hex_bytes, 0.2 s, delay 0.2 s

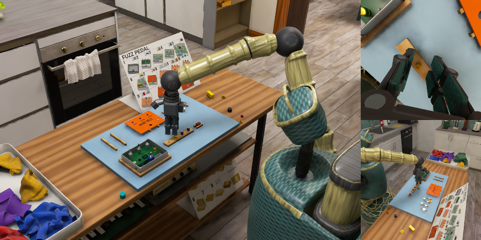R -36 1001 1399, 0 100 0, 13 0 99, 32. Base. Camera 1080, 0 57 83, 100 0 0

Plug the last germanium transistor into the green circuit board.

7FD7F78A8800800800CD4800800800
